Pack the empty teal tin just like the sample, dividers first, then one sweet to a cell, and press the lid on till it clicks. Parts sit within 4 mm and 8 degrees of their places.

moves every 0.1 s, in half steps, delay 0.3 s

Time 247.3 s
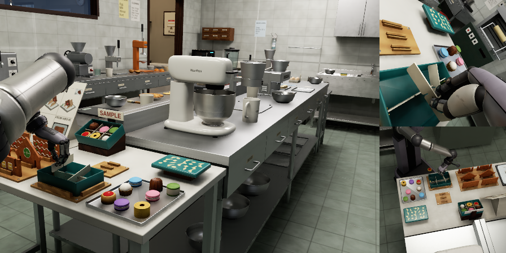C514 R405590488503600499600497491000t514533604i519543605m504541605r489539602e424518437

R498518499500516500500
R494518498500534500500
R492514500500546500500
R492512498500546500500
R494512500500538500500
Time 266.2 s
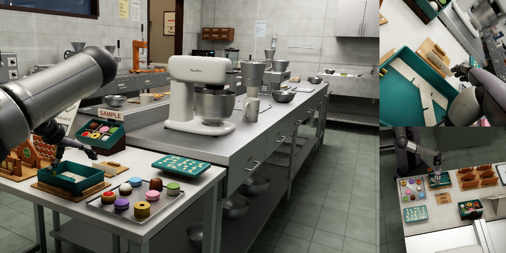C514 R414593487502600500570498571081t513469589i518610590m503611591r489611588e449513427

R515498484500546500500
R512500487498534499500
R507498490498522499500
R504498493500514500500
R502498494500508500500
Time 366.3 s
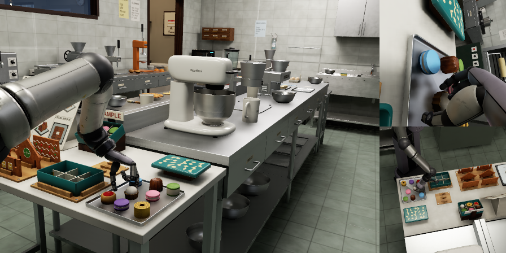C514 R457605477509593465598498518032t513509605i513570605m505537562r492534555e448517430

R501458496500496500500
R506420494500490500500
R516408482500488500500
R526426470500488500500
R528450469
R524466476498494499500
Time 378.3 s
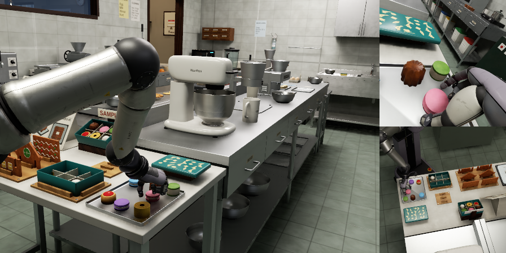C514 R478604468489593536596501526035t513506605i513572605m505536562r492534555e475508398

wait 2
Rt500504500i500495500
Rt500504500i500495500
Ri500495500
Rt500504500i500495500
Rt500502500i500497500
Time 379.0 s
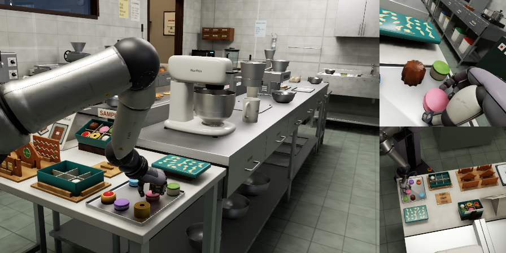C514 R478604468489593536596501526027t513512605i513566605m505536562r492534555e475508398

Rt500505499i500494499m500500498r500500498
Rm500500497
R499500498t500507499i501493499r500500497
R499496498m500500497
R497480497m500500497r500500498
R494458498r500500498
R489426503
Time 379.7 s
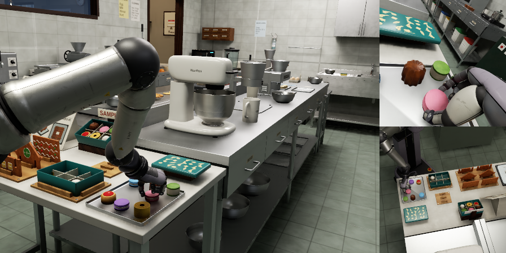C514 R478604468489593536596501527023t513513604i513562605m505537560r492534553e475508398

R476404510e469432478
R441416524m500501499r500501499
R405446538500502500500
R376476552
R363494561
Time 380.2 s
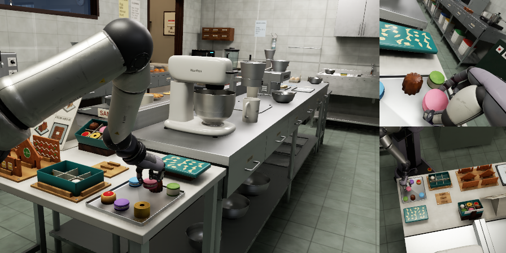C514 R476592469489592536596501527023t513514604i513562605m505537557r492534551e472501395

R358500563
R355502558
R355500557
R359500553
R363498553
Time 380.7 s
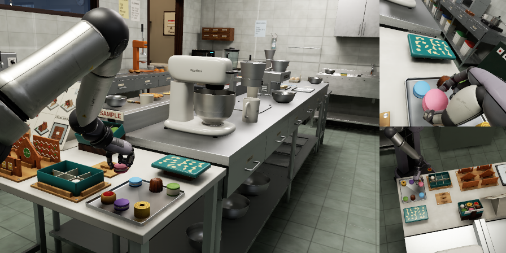C514 R451588480490593536597501525024t513514604i513562605m505537556r492535550e460496408

R373500547
R402506535
R435516520
R465518510
R481516507
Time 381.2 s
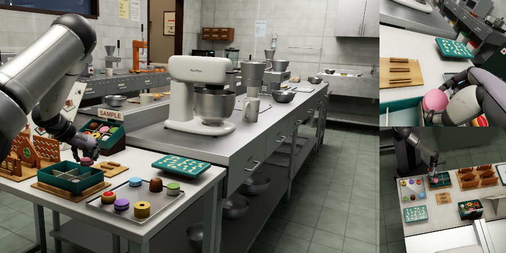C514 R423588491489593536597501525024t513514604i513562605m505537556r492535550e440498424

R490512505
R493508504
hold
hold
hold
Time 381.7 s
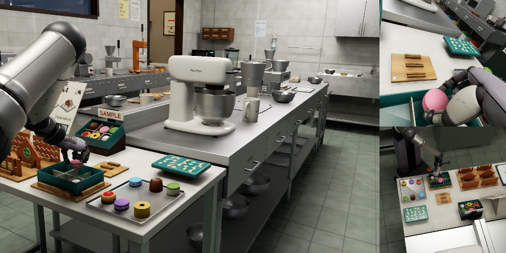C514 R416591494489593536597501526024t513514604i513562605m505537556r492535550e433502428

hold
Rt502507499i500494499
hold
R499498496
hold
Rt500506499
hold
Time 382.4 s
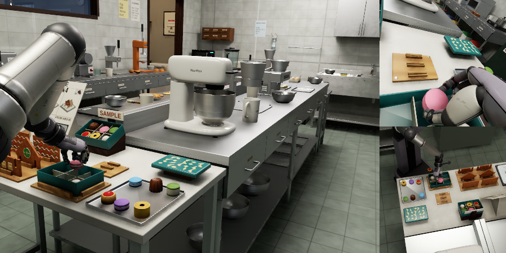C514 R416592494489593536597501526023t514514604i512562605m505537556r492535550e433502429

hold
R500512500
R500524500500502500500
R502536501t499506500
R500536500
R500532500
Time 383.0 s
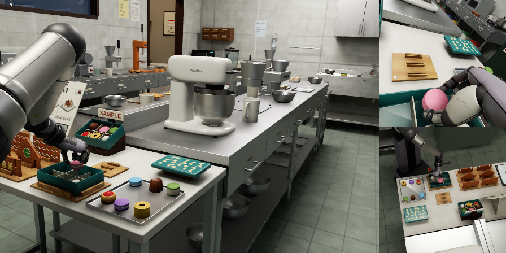C514 R416593494489593536597501526023t514514604i512562605m505537556r492535550e433502429

R498524499
R498516499
R498510499
hold
hold
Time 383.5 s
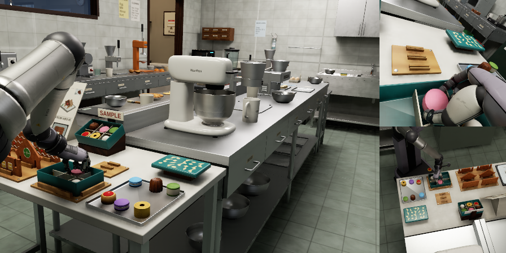C514 R416600494489593536597502525024t513514605i512562605m505537556r492535550e432507431

hold
Rt500505499i501495499
Rt500502500i500498500
Rt500499500i500501500
Rt500498500i500502500
Rt500498500i500502500
Ri500502500
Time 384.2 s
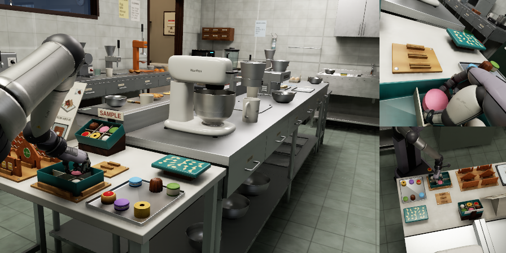C514 R416601494489593536597502525024t513513605i512563605m505537556r492535550e431508432

Ri500502500m500500501r500500501e508504500
Rt500501500m500499503r500499503e529520500
Rm500499504e552538501
Re565552499
R498498499r500500501e566560497
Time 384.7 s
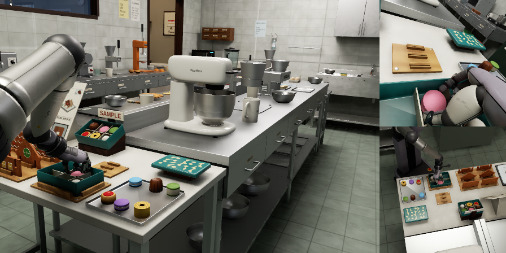C514 R416601494489593536597502525028t513511605i512566605m505537557r492535550e432508432

Rr500500501e562566494
Re557566492
R501488498m500500501r500500501e542546492
R501474498r500500501e528516490
R499456498m500500502r500500501
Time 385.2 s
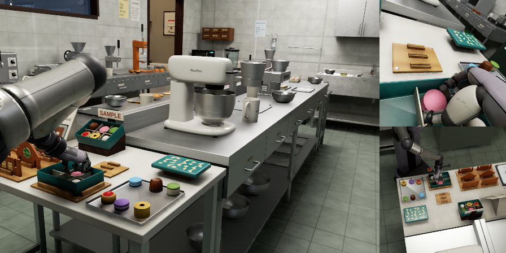C514 R416601494489593536597502525027t513512605i512566605m505536560r492534553e443518432

R499444496502498501500m500500501
R521436479502482501500r500500501
R551432461504462501500
R581448439505440504500m500500501
R598470425506426506500
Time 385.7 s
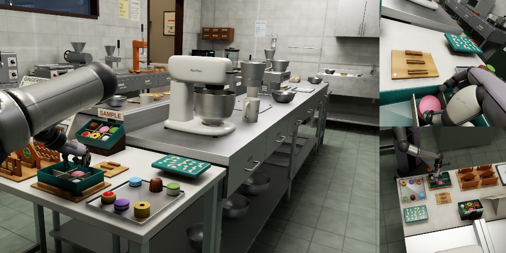C514 R416594494489592536597502525026t513512605i512566605m505536562r492534555e450522430

R603488416508416507500
R601496416508414507500
R593498420509418505500
R583502427509424505500e546646305
R575502437509430505500
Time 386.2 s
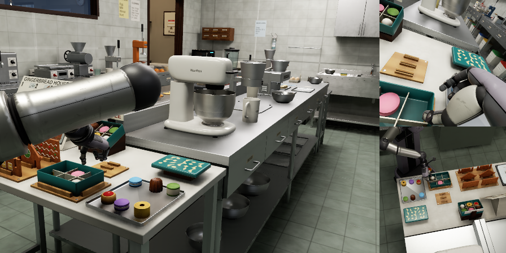C514 R434586482470591530575502566026t513512605i512566605m505536563r492534555e476520405

R571502444510442503500
R564500453508454502500
R551500461506466502500
R538500470504476501500
R525500480502484501500
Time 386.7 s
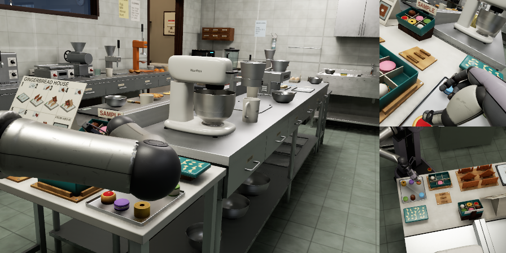C514 R450586467455588516534500594026t513512605i512566605m505536563r492534555e487546367

R514500488
R506498494501494498500
hold
hold
hold
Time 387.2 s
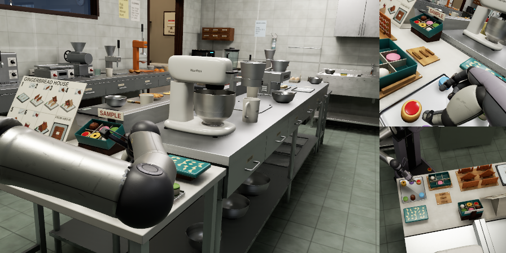C514 R457586462452587512520498598026t513512605i512566605m505536563r492534555e485552358

hold
hold
R498500501
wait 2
R477522506t499499500i500502500
R456542508t499494500i500506500
R441564509t500494500
R443570508
R459564504
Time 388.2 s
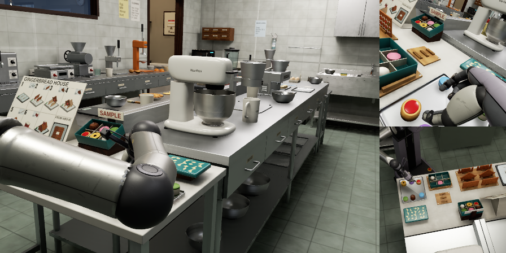C514 R456587462452587512519497598027t513512605i512567605m505536563r492534555e485552359

R479550502
R491534502
R498522501
R498512501
R498506501
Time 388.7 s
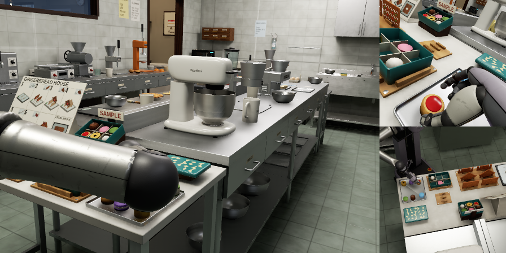C514 R447600463452587511519498598035t513507605i512572605m505536563r492534555e486548364

hold
hold
R498500499
hold
hold
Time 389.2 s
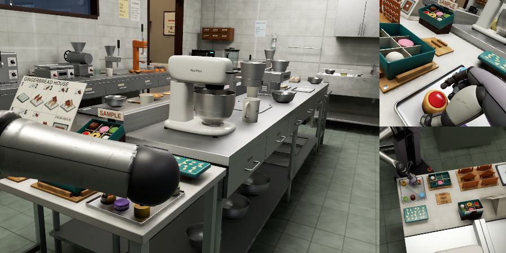C514 R447603464452587511519497598035t513506605i512572605m505536563r492534555e486547365

Rt500505500i500495500
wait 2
Rt500504500i500495500
Ri500495500
Rt500503500i500495500
Rt499504500i500495500
Rt500502500i501498500
